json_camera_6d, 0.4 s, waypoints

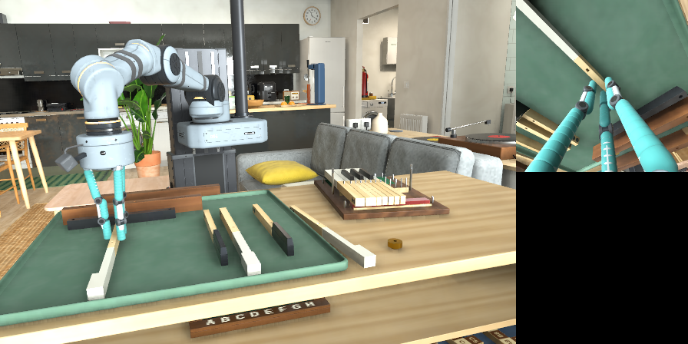R -285 120 773, 4 98 22, -97 9 -23, 20. Base. Camera 303, -4 -98 -21
{"arm": {"position": [-0.285, 0.120, 0.773], "rotation": [0.247, 0.199, -0.948, -0.968, 0.092, -0.233], "gripper": 0.020}, "base": [0.000, 0.000, 0.000]}

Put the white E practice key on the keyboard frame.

{"arm": {"position": [-0.286, 0.117, 0.772], "rotation": [0.248, 0.199, -0.948, -0.968, 0.092, -0.233], "gripper": 0.011}, "base": [0.000, 0.000, 0.000]}
